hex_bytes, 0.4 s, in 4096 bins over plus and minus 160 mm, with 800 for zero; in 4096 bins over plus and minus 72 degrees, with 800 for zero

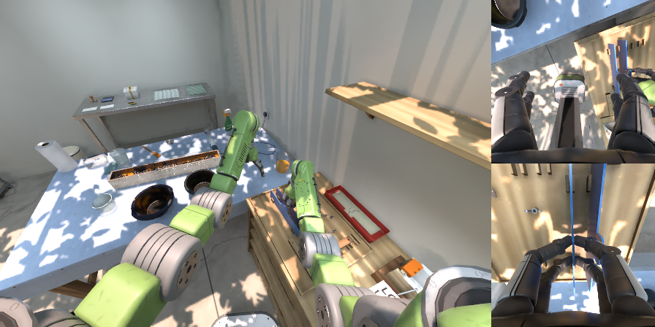R 236 739 479, 0 100 0, -92 0 -40, 0, tips 19 -6 146, 18 7 146, -18 7 146, -18 -6 146. L 3 543 518, 0 100 0, 100 0 6, 126, tips 18 74 147, 18 -74 147, -18 -74 147, -18 74 147. Base. Camera 836, 0 69 73, 100 0 0

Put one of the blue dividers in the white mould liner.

7FE8007C3800800800FFF800800800800800800800800800800800800800800800800800800000800800800800800800800800800800800800800800800
